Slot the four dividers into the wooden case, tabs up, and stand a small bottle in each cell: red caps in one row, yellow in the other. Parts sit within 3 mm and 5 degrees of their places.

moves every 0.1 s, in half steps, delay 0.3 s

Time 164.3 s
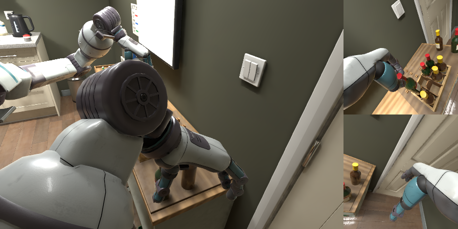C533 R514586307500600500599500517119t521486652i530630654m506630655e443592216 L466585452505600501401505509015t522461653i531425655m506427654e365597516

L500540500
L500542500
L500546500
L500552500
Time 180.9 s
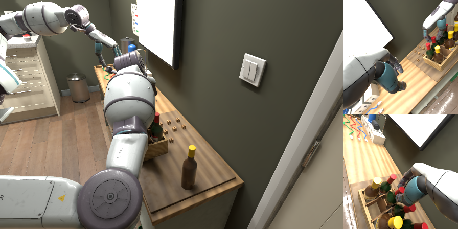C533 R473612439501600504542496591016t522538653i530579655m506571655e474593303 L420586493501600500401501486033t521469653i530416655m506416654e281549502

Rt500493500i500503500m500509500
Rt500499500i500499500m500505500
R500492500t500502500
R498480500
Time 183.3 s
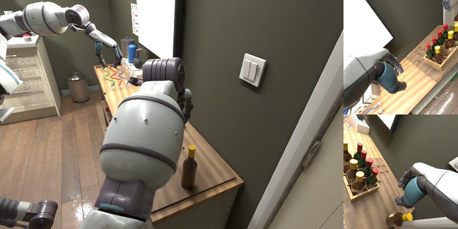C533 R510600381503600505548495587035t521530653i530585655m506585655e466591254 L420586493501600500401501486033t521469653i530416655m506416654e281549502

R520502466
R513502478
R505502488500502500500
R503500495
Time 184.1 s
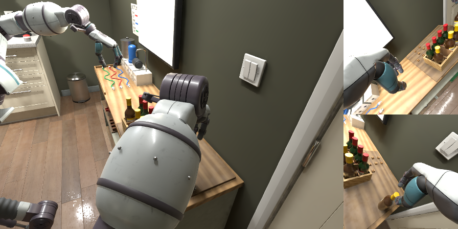C533 R519601366502600504550495586035t521530653i530585655m506585655e463592246 L420586493501600500401501486033t521469653i530416655m506416654e281549502

R502520500
R504534499
R504544499t500502500i500498500m500498500
R502542501t500506500i500494500m500495500
R500532500500500498500m500495500e497506495
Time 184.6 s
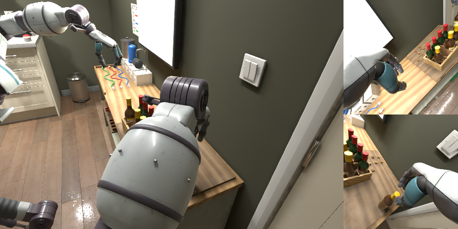C533 R520605366502600504550495586035t522530653i530585655m506585655e462594245 L420586493501600500401501486033t521469653i530416655m506416654e281549503

R500522500t500505500i500494500m500495500
R500514500t500504500i500494500m500495500
Rt500504500i500494500m500495500
R500504500t500501500i500500499m500495500
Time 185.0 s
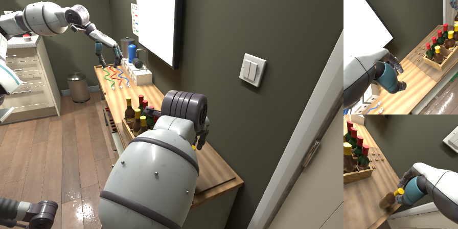C533 R520612366503600504550495586024t522536653i530580655m506581655e461597244 L420586493501600500401501486033t521469653i530416655m506416654e281549503

Rt500499500i500501499m500495500
Rm500495500
Rm500494500
Rm500494500
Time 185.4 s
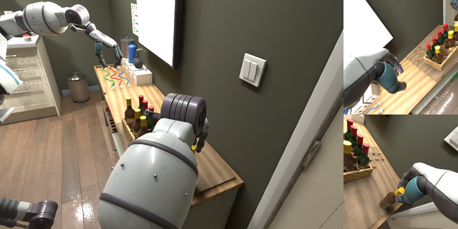C533 R520613366503600504550495586018t522537654i530578655m506574655e461597244 L420586493501600500401501486033t521469653i530416655m506416654e281549502

Rt500504499i500499500m500499499
Rt500508498i500496499m500500498
hold
Rt500507499m500499499
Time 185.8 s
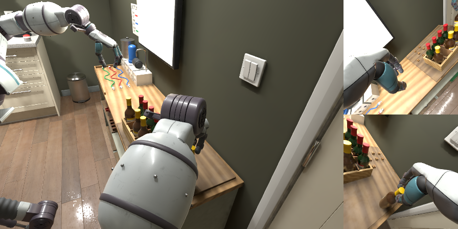C533 R520613366503600504550495586017t522536654i530578654m506568655e461597244 L420586493501600500401501486033t521469653i530416655m506416654e281549502

R498496500t501508498i499494498m500498499
R498486500
R498472500t501508498m500497499
R497446503500498500500t501509497i500493498e507456502
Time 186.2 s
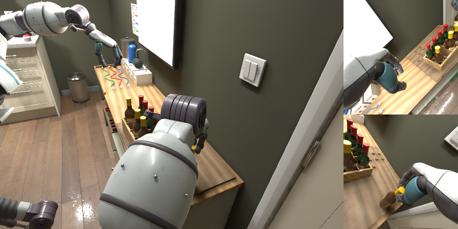C533 R520613366503600504550495586014t521539653i530578654m506570654e461597244 L420586493501600500401501486033t521469653i530416655m506416654e281549502

R493422504500496500500t501511497i500492498e508424498
R482400511500494500500t501512497i500491498m501497499e510418506
R469398518500494500500
R455404528500494500500
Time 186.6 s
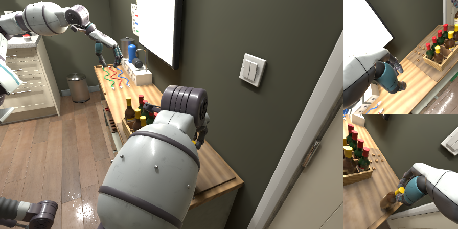C533 R519603366503600504549495587013t522540653i530578654m505569653e462589244 L421586493501600500401501486033t521469653i530416655m506416654e281549502

R444414533500494500500
R436422539500494500500
R427430545500494500500
R426436550500494500500
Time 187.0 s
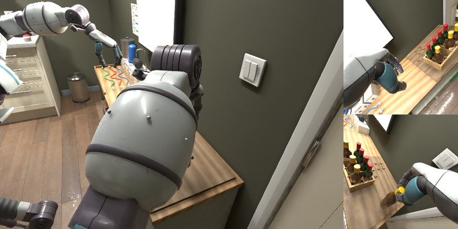C533 R512586371503600504546495589013t522540653i530578655m506569654e464579247 L420586493501600500401501486033t521469653i530416655m506416654e281549503

R427438553500494502500
R428442557
R431442563500496500500e511448551
R435444568500494500500
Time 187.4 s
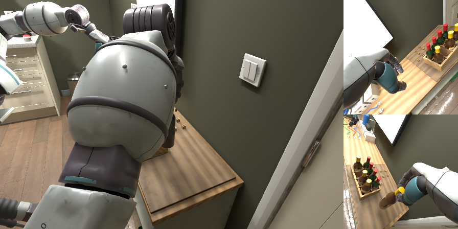C533 R497571380503600504542495591013t522540653i530578655m506569654e466571253 L420586493501600500401501486033t521469653i530416655m506416654e281549503

R438446573500494500500
R441452579500494502500
R442458582500494502500
R443466586500494500500
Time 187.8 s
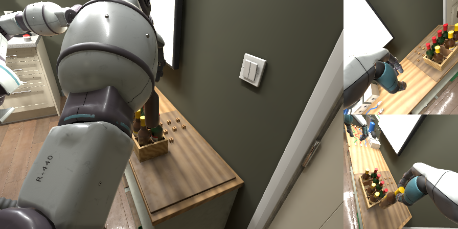C533 R481558396503600504538495592013t522540653i530578655m506569654e470558269 L420586493501600500401501486033t521469653i530416655m506416654e281549503

R446476588500494498500
R449492585502494500500
R457512577502496500500
R466544562502496500500i499490497m500498500
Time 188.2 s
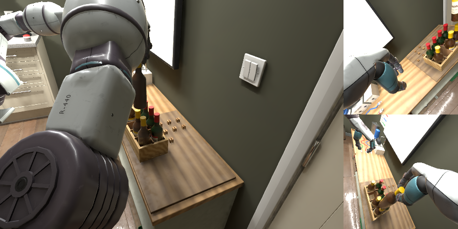C533 R469551414502600503534496594013t522540653i530578655m506569654e471550287 L420586493501600500401501486033t521469653i530416655m506416654e281549503

R473570548502494500500
R481588532500492500500e511542512
R490590519500494500500
R494582510502496500500
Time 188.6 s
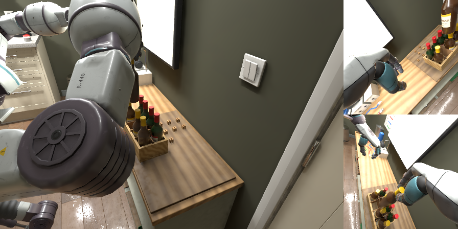C533 R461560428502600504530496595013t522540653i530578655m506569654e472553298 L420586494501600500401501486033t521469653i530416655m506416654e281549503

R497568505502496501500
R499546502
R498532500500498500500
R498518500
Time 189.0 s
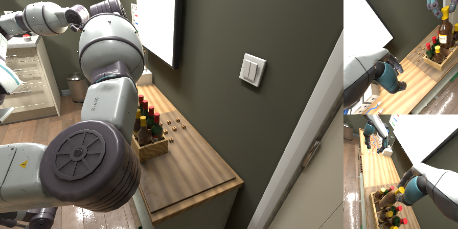C533 R460576431502600504527496596013t522540653i530578655m506569655e473560298 L420586493501600500401501486033t521469653i530416655m506416654e281549503

R500510500
hold
hold
hold
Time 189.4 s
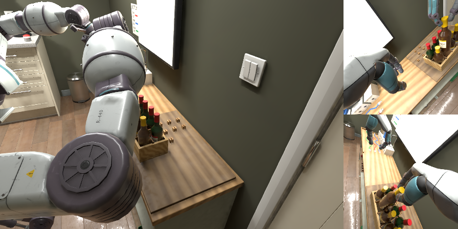C533 R460583432502600504526495596013t522540653i530578655m506569655e474566297 L420586493501600500401501486033t521469653i530416655m506416654e281549502

hold
hold
hold
hold
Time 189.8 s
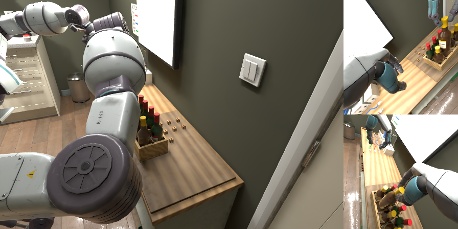C533 R460583431502600504526495596013t522540653i530578655m506569655e474566297 L420586493501600500401501486033t521469653i530416655m506416654e281549503

R501508498
R501516498502500500500
R501524498
R501526498
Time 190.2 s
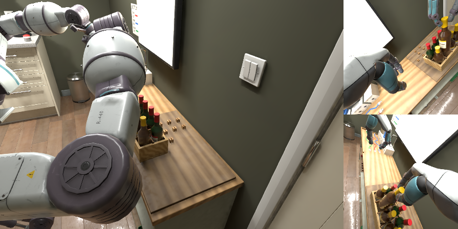C533 R460583431502600504526495596013t522540653i530578655m506569655e474566297 L420586493501600500401501486033t521469653i530416655m506416654e281549503

R500534500
R498538500
R498540500
R500540500
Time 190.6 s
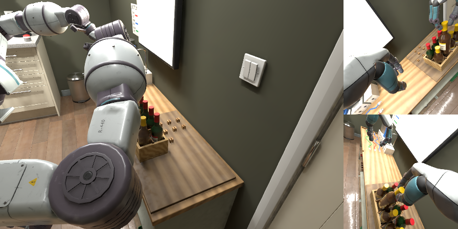C533 R460589431502600505526494596013t522540653i530578655m506569655e474569296 L420586493501600500401501486033t521469653i530416655m506416654e281549503

R500548500
R500554500
R500550500
R500540500
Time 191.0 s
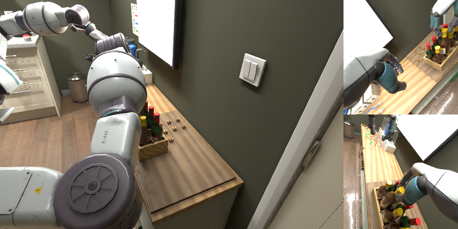C533 R460599431502600505526495596013t522540653i530578655m506569655e475576294 L420586493501600500401501486033t521469653i530416655m506416654e281549502

R500528498
R500518498
hold
hold
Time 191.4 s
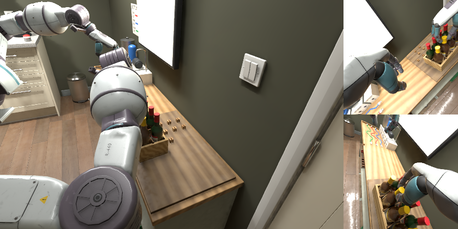C533 R460609431502600505526495596013t522540653i530578655m506569655e475582293 L420586493501600500401501486033t521469653i530416655m506416654e281549502

hold
hold
hold
hold
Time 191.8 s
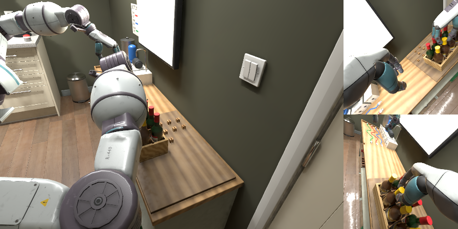C533 R460610431502600505526495596013t522540653i530578655m506569655e475582293 L420586493501600500401501486033t521469653i530416655m506416654e281549502

hold
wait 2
R500502500
R502506501
R502508501
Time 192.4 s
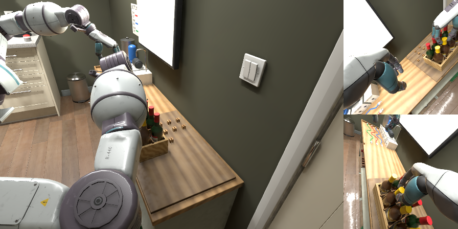C533 R460610431502600505526495596013t522540653i530578655m506569655e475582293 L420586493501600500401501486033t521469653i530416655m506416654e281549503

R500508500t501509498i500492498m500499500
R500506500t500503499i500497499
R500508500t500499500i500501500m500501500
hold
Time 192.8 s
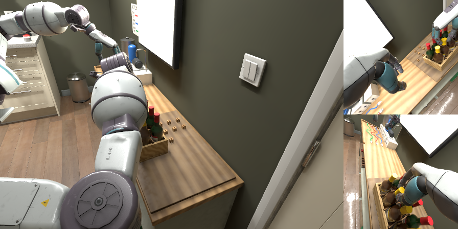C533 R460611431502600505526495596013t522540653i530578655m506569655e475583293 L420586493501600500401501486033t521469653i530416655m506416654e281549503

Ri500501500m500502500
Rt500499500i500501500m500502500
Rt500497500i500503500m500504500
Rt500493500i500507500m500508500
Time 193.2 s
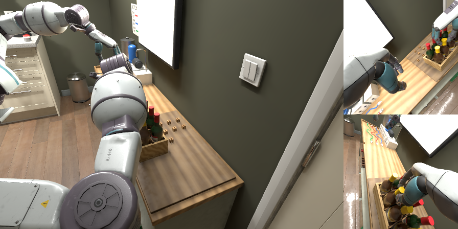C533 R460612431502600505526494596016t521538653i530579655m506569655e475584293 L420586493501600500401501486033t521469653i530416655m506416654e281549503

Rt500491500i500507500m500513500
Rt500495500i500503500
Rt500499500
R500490500t500502500i500498500
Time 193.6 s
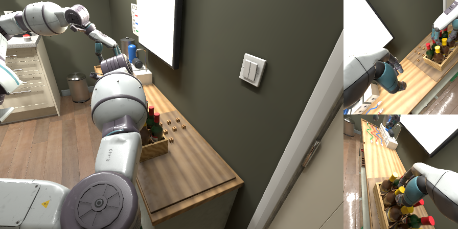C533 R460612431502600505526495596026t521533653i530584655m506576654e475584293 L420586493501600500401501486033t521469653i530416655m506416654e281549503

R500478500t500501500i500499500m500501500
R500466500t500499500i500501500m500502500
R500460498
R507456486502506501500
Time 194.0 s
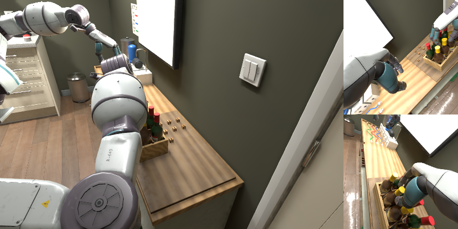C533 R460612431502600505526495596034t521531653i530585655m506584655e475584293 L420586493501600500401501486033t521469653i530416655m506416654e281549503

R519458468503512505500
R533456444507518511500
R543452423509522512500
R549458409510526514500t500496500i500504500m500504500
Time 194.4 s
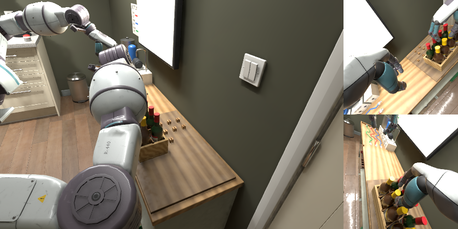C533 R461604430502600506527494596036t521530653i530586655m506586655e475579293 L420586494501600500401501486033t521469653i530416655m506416654e281549502

R549470401510526514500t500493500i500507500m500507500e482506393
R551490401510526514500t500490500i500510500m500510500e476514395
R553508406510526514500t500489500i500510500m500511500e472526398
R552524427508524515500t500489500i500510500m500510500
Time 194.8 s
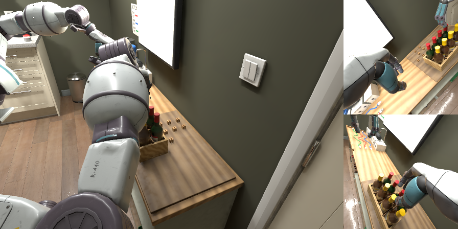C533 R470593413494599513545491589040t521528653i530588655m506588655e472579271 L420586493501600500401501486033t521469653i530416655m506416654e281549502

R552536452505520513500m500507500
R544552477507518511500
R534572489507520511500
R527592493507524511500
